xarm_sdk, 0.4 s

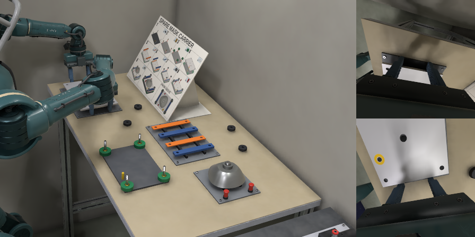R 527 121 23, 4 16 -99, 98 -21 1, 61. L 578 365 24, -3 -15 -99, 98 -20 0, 60. Base. Camera -361 -1361 1002, 56 65 -50, 78 -62 6
right.set_servo_cartesian([526.8, 120.5, 23.0, 179.4, -9.4, 78.2])
right.set_gripper_position(468)
left.set_servo_cartesian([577.7, 364.7, 24.2, 179.9, 8.9, 78.3])
left.set_gripper_position(467)
base.move(0.0, 0.0, 0.0)

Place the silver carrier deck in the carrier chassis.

right.set_servo_cartesian([526.9, 131.3, 40.3, 179.2, -10.9, 78.0])
right.set_gripper_position(466)
left.set_servo_cartesian([577.1, 351.1, 41.2, 180.1, 10.4, 77.5])
base.move(0.2, -0.1, 0.0)
